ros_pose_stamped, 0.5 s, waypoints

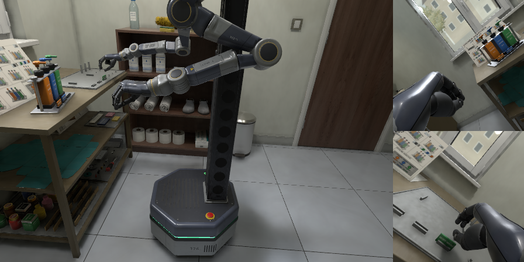R 588 -478 832, 48 -1 -88, 88 -1 48, 15, tips 17 47 121, 21 77 126, 4 77 125, -10 38 59, -22 37 54. L 306 270 881, 58 -2 -82, -82 2 -58, 0, tips 14 -48 123, 21 -55 125, 4 -51 125, -13 -51 122, -28 -53 109. Base. Camera 74 1094 1199, -5 -89 -45, -100 3 5
right_pose: {position: {x: 0.5881, y: -0.4783, z: 0.8318}, orientation: {x: 0.690, y: 0.680, z: 0.173, w: 0.177}}
right_gripper: {position: 0.0146}
right_thumb: {thumb_x: 0.0167, thumb_y: 0.0470, thumb_z: 0.1213}
right_index: {index_x: 0.0208, index_y: 0.0765, index_z: 0.1256}
right_middle: {middle_x: 0.0036, middle_y: 0.0767, middle_z: 0.1253}
right_ring: {ring_x: -0.0099, ring_y: 0.0377, ring_z: 0.0592}
right_little: {little_x: -0.0216, little_y: 0.0373, little_z: 0.0545}
left_pose: {position: {x: 0.3065, y: 0.2697, z: 0.8809}, orientation: {x: -0.665, y: 0.683, z: -0.217, w: 0.210}}
left_gripper: {position: 0.0000}
left_thumb: {thumb_x: 0.0142, thumb_y: -0.0482, thumb_z: 0.1226}
left_index: {index_x: 0.0211, index_y: -0.0552, index_z: 0.1255}
left_middle: {middle_x: 0.0040, middle_y: -0.0507, middle_z: 0.1254}
left_ring: {ring_x: -0.0127, ring_y: -0.0511, ring_z: 0.1217}
left_little: {little_x: -0.0276, little_y: -0.0529, little_z: 0.1095}
base: {forward: 0.0000, left: 0.0000, turn_left: 0.000}

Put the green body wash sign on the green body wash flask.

right_pose: {position: {x: 0.5857, y: -0.4920, z: 0.8306}, orientation: {x: 0.698, y: 0.671, z: 0.172, w: 0.181}}
right_gripper: {position: 0.0147}
right_thumb: {thumb_x: 0.0166, thumb_y: 0.0476, thumb_z: 0.1219}
right_index: {index_x: 0.0209, index_y: 0.0764, index_z: 0.1250}
right_middle: {middle_x: 0.0036, middle_y: 0.0773, middle_z: 0.1255}
right_ring: {ring_x: -0.0101, ring_y: 0.0379, ring_z: 0.0591}
right_little: {little_x: -0.0208, little_y: 0.0374, little_z: 0.0549}
left_pose: {position: {x: 0.3064, y: 0.2698, z: 0.8811}, orientation: {x: -0.665, y: 0.683, z: -0.217, w: 0.211}}
left_gripper: {position: 0.0001}
left_thumb: {thumb_x: 0.0163, thumb_y: -0.0544, thumb_z: 0.1204}
left_index: {index_x: 0.0203, index_y: -0.0474, index_z: 0.1227}
left_middle: {middle_x: 0.0037, middle_y: -0.0483, middle_z: 0.1244}
left_ring: {ring_x: -0.0126, ring_y: -0.0512, ring_z: 0.1217}
left_little: {little_x: -0.0276, little_y: -0.0530, little_z: 0.1095}
